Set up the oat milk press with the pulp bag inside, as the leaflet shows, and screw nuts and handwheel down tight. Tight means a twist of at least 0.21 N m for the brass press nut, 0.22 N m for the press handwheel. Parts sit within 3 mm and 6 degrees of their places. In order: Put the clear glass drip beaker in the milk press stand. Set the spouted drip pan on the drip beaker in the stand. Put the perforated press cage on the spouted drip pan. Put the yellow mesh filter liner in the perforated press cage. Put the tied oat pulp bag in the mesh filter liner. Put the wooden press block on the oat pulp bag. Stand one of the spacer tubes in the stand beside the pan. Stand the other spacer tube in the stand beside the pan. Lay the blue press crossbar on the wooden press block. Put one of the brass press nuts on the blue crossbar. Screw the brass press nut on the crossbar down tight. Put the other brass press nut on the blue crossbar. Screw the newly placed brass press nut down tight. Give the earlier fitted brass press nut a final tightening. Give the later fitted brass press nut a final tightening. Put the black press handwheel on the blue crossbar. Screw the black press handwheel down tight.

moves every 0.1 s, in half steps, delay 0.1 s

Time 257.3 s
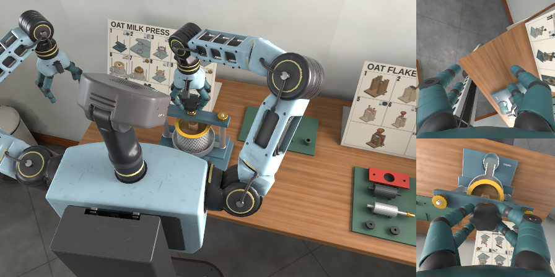C553 R486700435500600500400500508036t519474630i519526631m481526630r481474631e544630386 L388702453500600500570500571083t518550631i519450631m481450631r481550631e341675399

Ri502477492m502476491r502522492
Ri502477492m502476491r502522492
R501498497i502477492m502476491r502522492
Ri502477492m502476491r502522492
Ri502477492m502476491r502523492
Ri502477492m502476491r502523492
Ri502477492m502476491r503523492
Ri503477492m502476491r503522492
Ri503477492m502476491r503522492
Ri503477492m503476491r503523492
Rt499510497i502484495m502483495r502516495
Rt500503499i501495499m501495499r501505499
R501498497500498500500t500499500i500501500m500501500r500499500
Rt500497500i500503500m500503500r500497500
R503498498500488500500t500495500i500506500m500505500r500495500
R503498498500448500500t500492500i500509500m500508500r500492500
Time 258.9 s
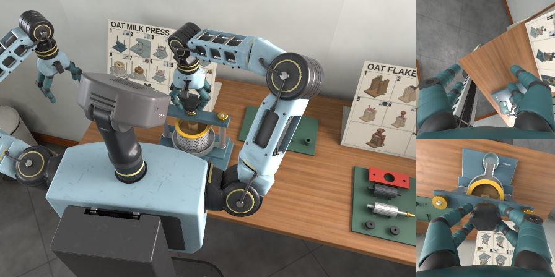C553 R486700435500600500400500506043t519470630i519529631m481530631r481470631e544630386 L388702452500600500570500571083t518550631i519450631m481450631r481550631e341675399

R503498498500402500500t500493500m500507500r500492500
R502500499498368501500t500496500i500504500m500504500r500496500
R502500499498352501500t500500501
R502500499500348500500e523538530
R501500497501348502500
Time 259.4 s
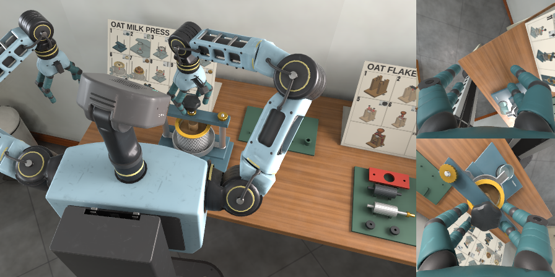C553 R486700435500600499430499429055t519464631i519536631m481535631r481464631e549637392 L388702453500600500570500571083t518550631i519450631m481450631r481550631e341675399

R501500497501348502500
R501500497500348500500
R502500499500348500500e512534523
R502500499500348500500
R501498497500348500500
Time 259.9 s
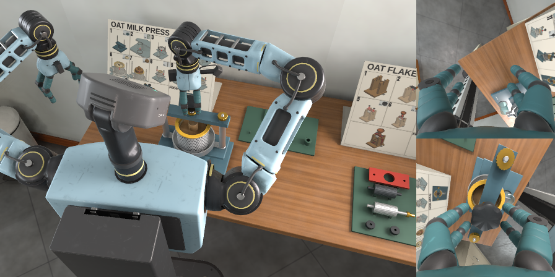C553 R486700435501600499530499405055t519465631i519536631m481535631r481464631e552645397 L388702453500600500570500571083t518550631i519450631m481450631r481550631e341675399

R500498496500346500500e510532520
R501498497501346502500
R502500496501346502500
R502500496500348500500e508530516
R502500496500348500500
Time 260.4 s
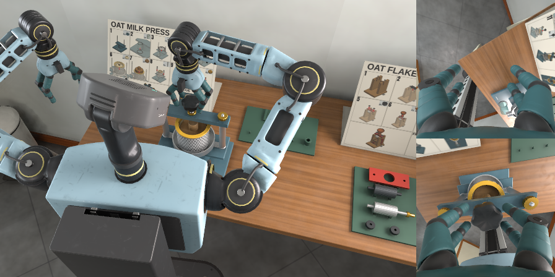C553 R486700435501600500599499483055t519465631i519536631m481535631r481464631e554652401 L388702453500600500570500571083t518550631i519450631m481450631r481550631e341675399

R502500496500348500500
R501500497500348500500e504528514
R502500496500348500500
R502500496500348500500
R502500496500346500500
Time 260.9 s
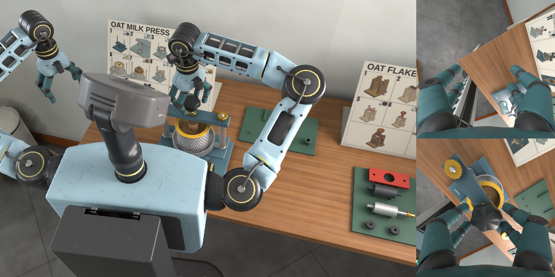C553 R486700435501600501561499579055t519465631i519536631m481535631r481464631e555657404 L388702453500600500570500571083t518550631i519450631m481450631r481550631e341675399

R503500498500346500500e503528512
R502500499498348501500
R501500497498358501500
R501498497500400500500
hold
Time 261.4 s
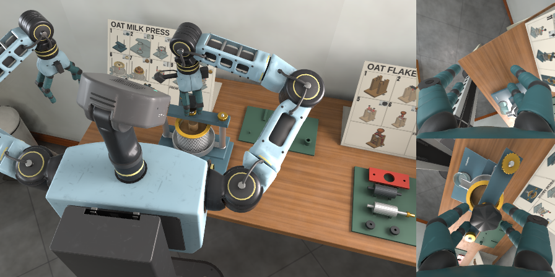C553 R486700435499600500465499594055t519465631i519536631m481535631r481464631e555663407 L388702453500600500570500571083t518550631i519450631m481450631r481550631e341675399

R503500498500482500500
R502500496
hold
Rt500501500i500499501m500499501r500501501
Rt500512500i500488501m500488501r500512501
Ri500488500r500512500
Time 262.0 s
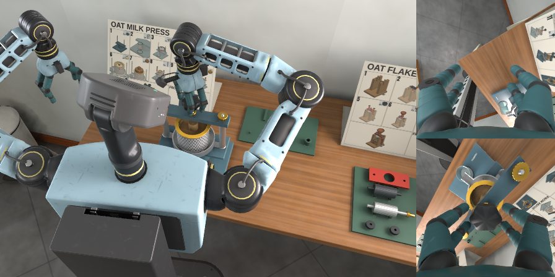C553 R486700435499600500457499590054t519466631i519535631m481535631r481465631e555664407 L388702453500600500570500571083t518550631i519450631m481450631r481550631e341675399

R501498497500502500500t500511500i500488500m500488500r500512500
Rt500503498i500495498m500494498r500505498
Rt499509497i500486496m500483495r500515496
R502500499500502500500t499515494i500476491m500474490r500525491
R501498497500532500500t500516495m500473491r500526491
